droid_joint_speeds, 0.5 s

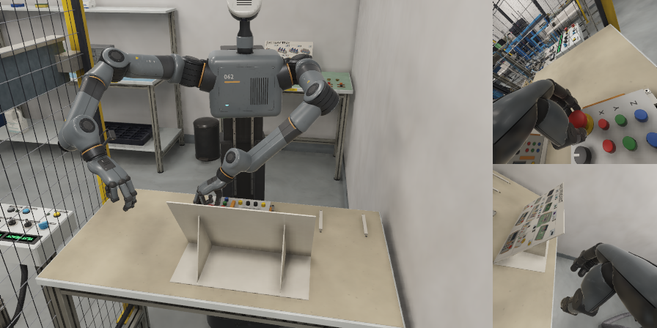R joints 91 82 -122 69 -16 49 99, 622 -400 267, 0 0 -100, 66 75 0, 51, tips 16 13 124, 27 81 125, 6 81 125, -13 40 66. L joints 88 22 -120 103 25 -14 64, 369 -160 69, 0 0 -100, -6 100 0, 30, tips 17 -23 123, 26 -69 125, 6 -69 124, -13 -42 57. Torso joints 759. Camera 1590 -121 863, -89 7 -45, 8 100 0

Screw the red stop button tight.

[0.00, 0.00, 0.00, 0.00, 0.00, 0.00, 0.00, 0.46, 0.000, 0.000, 0.000, 0.000, 0.000, 0.000, 0.000, 0.000, 0.000, 0.000, 0.000, 0.000, 0.33, -0.23, -0.31, -0.26, 0.06, 0.76, -0.27, 0.84, 0.000, 0.000, 0.000, 0.000, 0.000, 0.000, 0.000, 0.000, 0.000, 0.000, 0.000, 0.000, 0.000]
